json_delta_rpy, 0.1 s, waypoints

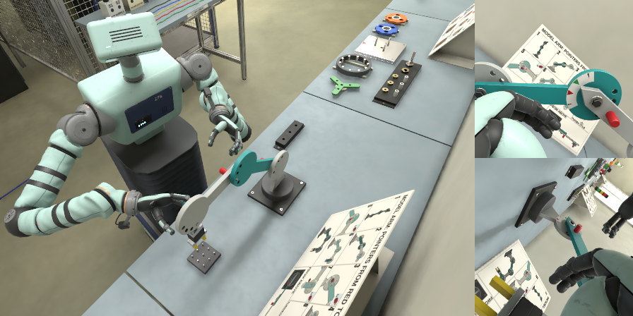R 579 -186 159, 97 13 -20, -13 99 -1, 62, tips 13 2 105, 18 77 106, 4 77 106. L 501 22 213, 45 -89 -6, -87 -46 16, 50, tips 13 -8 105, 18 -70 106, 3 -71 106. Base. Camera 992 -319 831, -52 42 -75, 68 73 -6

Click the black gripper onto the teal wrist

{"right": {"position": {"x": -39.0, "y": -5.2, "z": 12.4}, "rotation": {"roll": 0.7, "pitch": 0.2, "yaw": 0.1}, "thumb": {"thumb_x": 0.1, "thumb_y": 0.4, "thumb_z": 0.0}, "index": {"index_x": -0.1, "index_y": -0.4, "index_z": 0.0}, "middle": {"middle_x": 0.1, "middle_y": -0.4, "middle_z": 0.0}}, "left": {"position": {"x": -0.4, "y": 0.6, "z": 0.1}, "thumb": {"thumb_x": -0.2, "thumb_y": -0.1, "thumb_z": 0.0}, "index": {"index_x": -0.1, "index_y": 0.2, "index_z": -0.1}, "middle": {"middle_x": 0.0, "middle_y": -0.1, "middle_z": 0.0}}, "base": {"forward": 0.7, "left": 0.0, "turn_left": 0.0}}
